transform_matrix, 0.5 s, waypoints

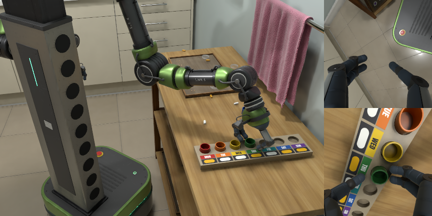R 92 -738 783, 1 2 -100, 28 96 3, 49, tips 0 -35 130, 12 31 131, -12 30 131. L 188 236 688, 34 5 -94, -93 -14 -34, 49, tips 0 34 146, 12 -33 147, -12 -33 147. Base. Camera -733 -982 1482, 67 49 -55, 58 -81 -3
right matrix: -0.959 0.284 0.006 0.092 0.284 0.959 0.025 -0.738 0.002 0.025 -1.000 0.783; gripper: 0.049; thumb: 0.000 -0.035 0.130; index: 0.012 0.031 0.131; middle: -0.012 0.030 0.131
left matrix: 0.146 -0.929 0.339 0.188 -0.989 -0.136 0.052 0.236 -0.002 -0.343 -0.939 0.688; gripper: 0.049; thumb: 0.000 0.034 0.146; index: 0.012 -0.033 0.147; middle: -0.012 -0.033 0.147
base: 0.000 0.000 0.000

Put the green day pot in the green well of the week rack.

right matrix: -0.959 0.283 0.006 0.095 0.284 0.959 0.027 -0.733 0.002 0.028 -1.000 0.797; gripper: 0.045; thumb: 0.000 -0.031 0.130; middle: -0.012 0.031 0.131
left matrix: 0.146 -0.929 0.339 0.188 -0.989 -0.137 0.050 0.236 0.000 -0.343 -0.939 0.688
base: 0.000 0.000 0.001
